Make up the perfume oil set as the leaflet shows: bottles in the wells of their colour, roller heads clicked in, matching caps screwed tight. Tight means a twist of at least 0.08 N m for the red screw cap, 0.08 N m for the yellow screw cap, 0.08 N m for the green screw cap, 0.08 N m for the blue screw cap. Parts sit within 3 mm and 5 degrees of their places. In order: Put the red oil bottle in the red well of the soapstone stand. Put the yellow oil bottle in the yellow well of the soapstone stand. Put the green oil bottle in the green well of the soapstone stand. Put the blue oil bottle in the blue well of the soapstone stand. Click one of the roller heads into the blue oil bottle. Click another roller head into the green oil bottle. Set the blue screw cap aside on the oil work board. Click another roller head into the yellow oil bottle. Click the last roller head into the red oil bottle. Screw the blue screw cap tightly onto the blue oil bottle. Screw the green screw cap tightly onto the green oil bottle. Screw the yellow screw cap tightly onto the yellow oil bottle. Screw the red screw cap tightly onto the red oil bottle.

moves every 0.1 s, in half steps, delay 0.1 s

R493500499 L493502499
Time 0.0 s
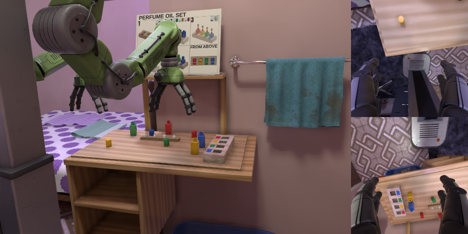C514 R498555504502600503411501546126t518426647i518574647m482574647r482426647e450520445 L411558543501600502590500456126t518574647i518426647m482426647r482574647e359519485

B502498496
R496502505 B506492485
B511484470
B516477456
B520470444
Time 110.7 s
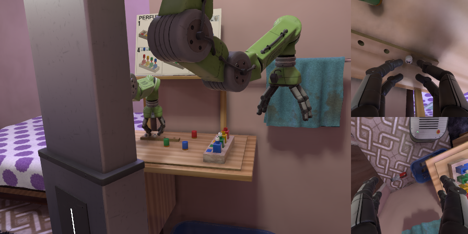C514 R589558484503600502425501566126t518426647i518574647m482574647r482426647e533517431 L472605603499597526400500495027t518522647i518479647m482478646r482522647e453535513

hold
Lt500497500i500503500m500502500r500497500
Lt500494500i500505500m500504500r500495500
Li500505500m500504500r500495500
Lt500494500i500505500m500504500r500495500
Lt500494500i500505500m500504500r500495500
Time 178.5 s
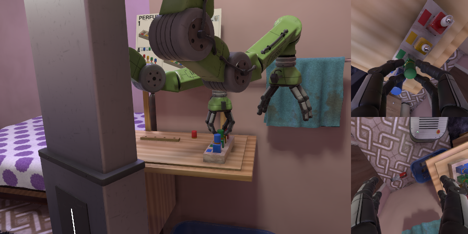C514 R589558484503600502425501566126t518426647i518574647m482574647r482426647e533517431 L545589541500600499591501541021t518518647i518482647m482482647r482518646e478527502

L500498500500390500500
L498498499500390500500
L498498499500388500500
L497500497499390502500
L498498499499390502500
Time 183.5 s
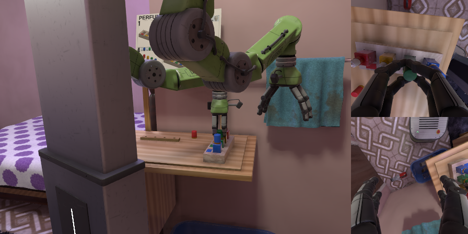C514 R589558484503600502425501566126t518426647i518574647m482574647r482426647e533517431 L545591541499600501478500402000t520499644i518490648m482501643r482509648e478523502

Lt499519503i500492498m500482504r500508499
Lt499520503i500488500m500481504r500509499
Lt499517503i500488501m500483504
L497498500t499506501i500493501m500489502
Lt499501501i500498501m500496501
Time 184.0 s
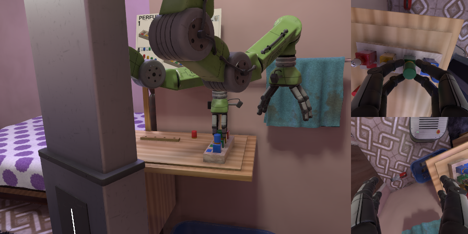C514 R589558484503600502425501566126t518426647i518574647m482574647r482426647e533517431 L545590541500600501478501402025t519521646i518480646m482481646r482518646e478523502

Lt500499500i500501500m500499500
Lm500501500
Li500501500
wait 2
L498498499500460500500
L498496499500420500500
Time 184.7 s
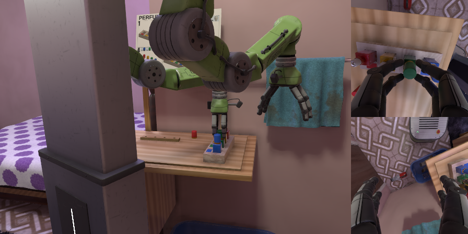C514 R589558484503600502425501566126t518426647i518574647m482574647r482426647e533517431 L545590541500600501487500401023t519519646i518480647m482481647r482519646e478523502

L500496500500402500500
L498498499500402500500
L498496499500402500500r500501501
L498494499500402500500
L499494502500400500500
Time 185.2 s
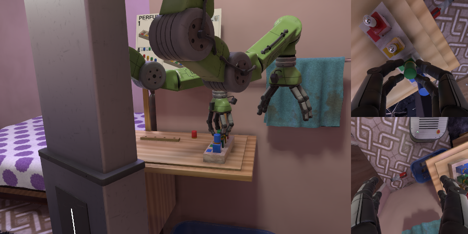C514 R589558484503600502425501566126t518426647i518574647m482574647r482426647e533517431 L545589541499600500569500427023t519519646i518480647m482481647r482519647e479525502

L497496500500402500500
L496496499500402500500
L497496497500402500500
L498496499500402500500
L498496499500408500500t500498500i500503500m500503500r500496500
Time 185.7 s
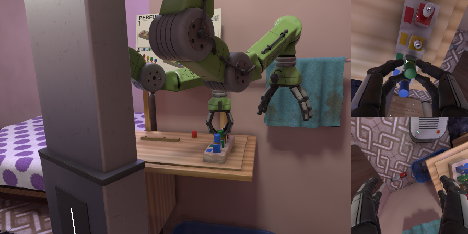C514 R589558484503600502425501566126t518426647i518574647m482574647r482426647e533517431 L545589541500600499600500498023t519519646i518480647m482481647r482519647e478526502

L498498499500442500500t500495500i500505500m500505500r500494500
Li500505500m500505500r500494499
Lt500495500i500505500m500505500r500494499
L496500499500504500500t500495500i500505500m500505500r500494500
Lt500495500i500506500m500505500
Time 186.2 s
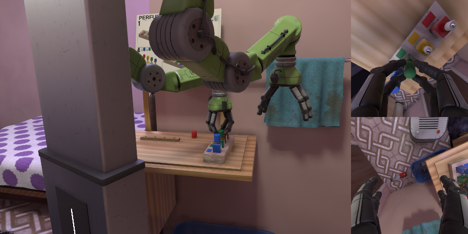C514 R589558484503600502425501566126t518426647i518574647m482574647r482426647e533517431 L545588541500600499595500532011t519513646i518486647m482487647r482512646e478527502

L498500499500510500500t500495500i500506500m500505500r500495500
L498500499500548500500t500495500i500506500m500506500r500494500
L498500499500588500500t500495500i500506499m500506499r500499499
L498502499500610500500t500496499i500508497m500507498r500492497
L500502500500614500500t500488494i500520490m500518491r500479490
